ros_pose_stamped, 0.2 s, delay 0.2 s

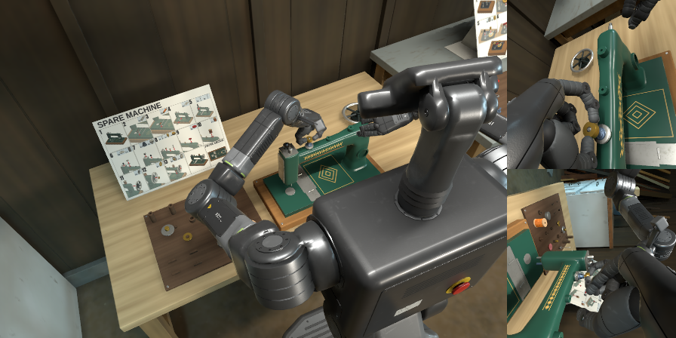R 399 -213 281, 66 32 -68, -27 94 18, 10, tips 15 29 124, 15 64 125, 6 43 75, -10 40 66, -22 39 59. L 471 -73 238, 0 0 -100, -47 88 0, 2, tips 8 -33 108, 27 -58 108, 7 -44 70, -10 -41 63, -22 -40 56. Base. Camera -244 318 1036, 64 -18 -75, -36 -93 -8
right_pose: {position: {x: 0.3994, y: -0.2129, z: 0.2807}, orientation: {x: -0.091, y: 0.912, z: 0.139, w: 0.375}}
right_gripper: {position: 0.0097}
right_thumb: {thumb_x: 0.0148, thumb_y: 0.0292, thumb_z: 0.1244}
right_index: {index_x: 0.0153, index_y: 0.0645, index_z: 0.1253}
right_middle: {middle_x: 0.0063, middle_y: 0.0434, middle_z: 0.0746}
right_ring: {ring_x: -0.0098, ring_y: 0.0399, ring_z: 0.0658}
right_little: {little_x: -0.0217, little_y: 0.0393, little_z: 0.0593}
left_pose: {position: {x: 0.4710, y: -0.0726, z: 0.2380}, orientation: {x: 0.242, y: -0.970, z: 0.002, w: 0.001}}
left_gripper: {position: 0.0023}
left_thumb: {thumb_x: 0.0084, thumb_y: -0.0335, thumb_z: 0.1077}
left_index: {index_x: 0.0267, index_y: -0.0575, index_z: 0.1080}
left_middle: {middle_x: 0.0067, middle_y: -0.0440, middle_z: 0.0697}
left_ring: {ring_x: -0.0099, ring_y: -0.0409, ring_z: 0.0626}
left_little: {little_x: -0.0218, little_y: -0.0396, little_z: 0.0559}
base: {forward: 0.0000, left: 0.0000, turn_left: 0.000}

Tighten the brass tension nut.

right_pose: {position: {x: 0.4000, y: -0.2132, z: 0.2804}, orientation: {x: -0.091, y: 0.912, z: 0.138, w: 0.375}}
right_gripper: {position: 0.0100}
right_thumb: {thumb_x: 0.0147, thumb_y: 0.0296, thumb_z: 0.1244}
right_index: {index_x: 0.0148, index_y: 0.0652, index_z: 0.1259}
right_middle: {middle_x: 0.0062, middle_y: 0.0433, middle_z: 0.0746}
right_ring: {ring_x: -0.0098, ring_y: 0.0402, ring_z: 0.0651}
right_little: {little_x: -0.0216, little_y: 0.0393, little_z: 0.0594}
left_pose: {position: {x: 0.4717, y: -0.0729, z: 0.2371}, orientation: {x: 0.242, y: -0.970, z: 0.001, w: 0.001}}
left_gripper: {position: 0.0077}
left_thumb: {thumb_x: 0.0094, thumb_y: -0.0300, thumb_z: 0.1070}
left_index: {index_x: 0.0267, index_y: -0.0635, index_z: 0.1080}
left_middle: {middle_x: 0.0067, middle_y: -0.0440, middle_z: 0.0689}
left_ring: {ring_x: -0.0099, ring_y: -0.0409, ring_z: 0.0620}
left_little: {little_x: -0.0215, little_y: -0.0401, little_z: 0.0555}
